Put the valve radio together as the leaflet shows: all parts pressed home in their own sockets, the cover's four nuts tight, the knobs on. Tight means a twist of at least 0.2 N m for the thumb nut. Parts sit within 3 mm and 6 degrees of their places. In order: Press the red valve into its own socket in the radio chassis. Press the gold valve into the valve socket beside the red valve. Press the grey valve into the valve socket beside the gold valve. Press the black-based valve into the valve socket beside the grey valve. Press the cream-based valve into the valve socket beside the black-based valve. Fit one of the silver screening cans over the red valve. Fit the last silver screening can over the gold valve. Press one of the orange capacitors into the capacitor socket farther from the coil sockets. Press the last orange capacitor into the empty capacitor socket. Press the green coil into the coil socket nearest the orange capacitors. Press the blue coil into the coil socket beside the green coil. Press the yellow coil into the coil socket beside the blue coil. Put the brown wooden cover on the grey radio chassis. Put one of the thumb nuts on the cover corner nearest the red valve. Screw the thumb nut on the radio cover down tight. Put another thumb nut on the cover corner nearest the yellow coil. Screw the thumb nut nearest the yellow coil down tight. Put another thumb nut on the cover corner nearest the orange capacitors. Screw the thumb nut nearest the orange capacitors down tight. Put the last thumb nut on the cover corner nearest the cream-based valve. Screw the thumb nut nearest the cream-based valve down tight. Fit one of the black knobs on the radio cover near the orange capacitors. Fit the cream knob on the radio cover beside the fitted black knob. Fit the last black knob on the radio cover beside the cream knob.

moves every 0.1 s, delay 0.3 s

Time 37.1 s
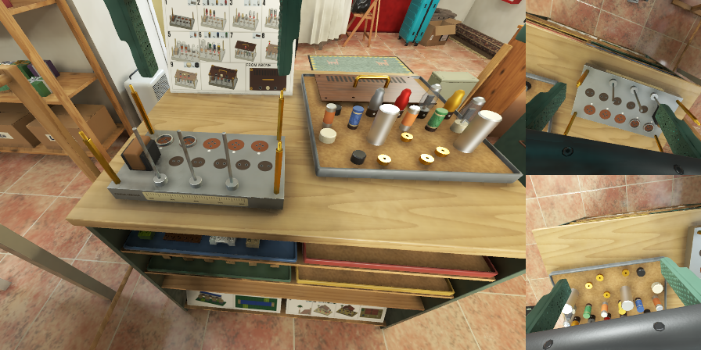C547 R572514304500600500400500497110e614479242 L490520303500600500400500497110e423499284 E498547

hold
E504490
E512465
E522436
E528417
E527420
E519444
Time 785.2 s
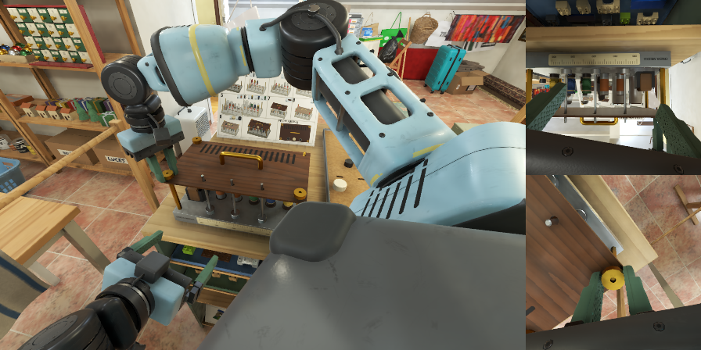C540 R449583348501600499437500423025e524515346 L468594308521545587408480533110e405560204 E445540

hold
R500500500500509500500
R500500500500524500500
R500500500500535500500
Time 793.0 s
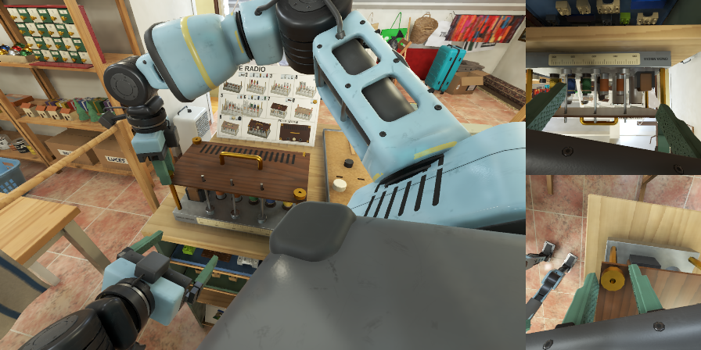C540 R449584348500600499484501599037e523508342 L468594308521545587408480533110e405560204 E445540

hold
R500500500500500500497
hold
R500500500500500500497
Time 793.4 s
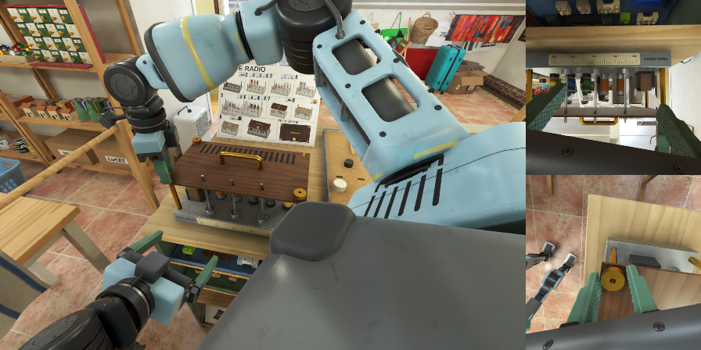C540 R449584348500600499484501599032e523508342 L468594308521545587408480533110e405560204 E445540

hold
R500500500500500500497
hold
R500500500500500500497
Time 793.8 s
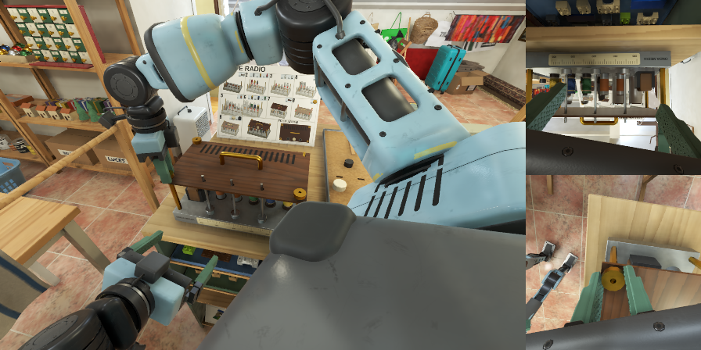C540 R449584348500600499484501599026e523508342 L468594308521545587408480533110e405560204 E445540

hold
R500500500500500500497
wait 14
R500500501500503500500
R500500501500504500500
hold
R500500501
R500500500500500500500
hold
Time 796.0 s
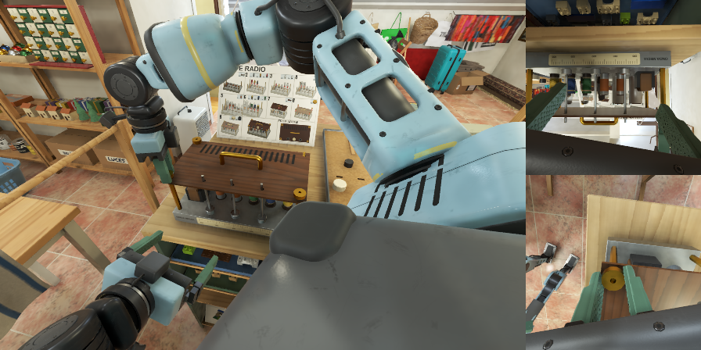C540 R449584348500600499487501599025e523508342 L468594308521545587408480533110e405560204 E445540

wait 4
R500500501500501500500
hold
R500500501500501500500
hold
R500500500500500500500
hold
